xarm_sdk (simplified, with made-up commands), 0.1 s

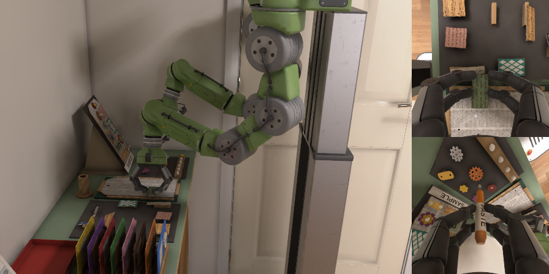R 435 -184 127, 30 30 -91, -71 71 0, 11, tips 18 -13 146, 18 14 147, -18 6 144, -18 -6 144. L 421 64 34, 1 32 -95, 100 -3 0, 16, tips 18 19 130, 18 -14 129, -18 -21 131, -18 21 131. Base. Camera 214 1317 727, 3 -93 -37, -100 -4 2
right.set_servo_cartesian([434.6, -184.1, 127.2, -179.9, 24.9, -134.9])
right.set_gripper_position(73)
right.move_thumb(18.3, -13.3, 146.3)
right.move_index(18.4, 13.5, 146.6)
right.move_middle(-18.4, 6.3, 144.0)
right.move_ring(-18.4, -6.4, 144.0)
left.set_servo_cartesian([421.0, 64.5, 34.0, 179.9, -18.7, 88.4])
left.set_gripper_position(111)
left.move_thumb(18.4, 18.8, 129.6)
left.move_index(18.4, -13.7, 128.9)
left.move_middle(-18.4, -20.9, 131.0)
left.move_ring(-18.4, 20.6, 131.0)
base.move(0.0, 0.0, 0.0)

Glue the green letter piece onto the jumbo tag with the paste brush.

right.set_servo_cartesian([434.6, -184.2, 127.2, -179.9, 24.9, -135.0])
right.set_gripper_position(0)
right.move_thumb(18.3, -5.6, 143.4)
right.move_index(18.4, 2.3, 142.6)
right.move_middle(-18.4, 2.5, 142.2)
right.move_ring(-18.4, -2.6, 142.2)
left.set_servo_cartesian([413.9, 26.0, 28.4, 179.6, -18.1, 89.3])
left.set_gripper_position(113)
left.move_index(18.4, -14.1, 128.7)
left.move_middle(-18.4, -15.5, 128.9)
left.move_ring(-18.4, 15.2, 128.9)
base.move(0.1, 0.0, 0.0)
